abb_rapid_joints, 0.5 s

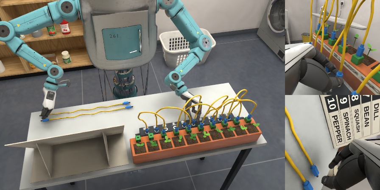R joints 47 82 -90 129 -3 -74 69, 355 -447 52, 4 -57 -82, 100 2 3, 12, tips 15 28 124, 15 66 126, 7 43 74. L joints 32 40 -60 103 -20 -80 153, 545 271 57, 75 -18 -64, -28 -96 -5, 2, tips 19 -35 124, 20 -58 127, 7 -46 62. Torso joints 332. Base. Camera 1203 -108 987, -68 13 -72, 20 98 -1
T_ROB_R: MoveAbsJ [46.9,81.6,-89.8,128.7,-3.4,-73.6,69.0], vmax, fine, tool0;
T_ROB_R: g_MoveTo 11.7;
T_ROB_R: Set_thumb [15.1,27.9,124.2];
T_ROB_R: Set_index [15.0,65.7,125.5];
T_ROB_R: Set_middle [6.6,43.5,74.2];
T_ROB_L: MoveAbsJ [32.0,40.0,-59.5,103.3,-19.8,-80.1,153.1], vmax, fine, tool0;
T_ROB_L: g_MoveTo 2.2;
T_ROB_L: Set_thumb [19.1,-34.7,124.5];
T_ROB_L: Set_index [19.9,-58.2,126.7];
T_ROB_L: Set_middle [6.5,-45.6,62.1];
Set_torso [332.3];
Set_base [0.0,0.0,0.0];

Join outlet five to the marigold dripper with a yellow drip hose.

T_ROB_R: g_MoveTo 11.4;
T_ROB_R: Set_thumb [15.7,27.5,124.2];
T_ROB_R: Set_index [14.8,65.4,125.5];
T_ROB_R: Set_middle [6.6,43.6,74.4];
T_ROB_L: MoveAbsJ [31.8,39.7,-59.6,102.5,-20.1,-79.6,153.4], vmax, fine, tool0;
T_ROB_L: g_MoveTo 0.0;
T_ROB_L: Set_thumb [20.8,-64.0,110.9];
T_ROB_L: Set_index [22.1,-28.0,111.4];
T_ROB_L: Set_middle [6.5,-45.6,62.2];
Set_base [0.0,0.1,0.0];
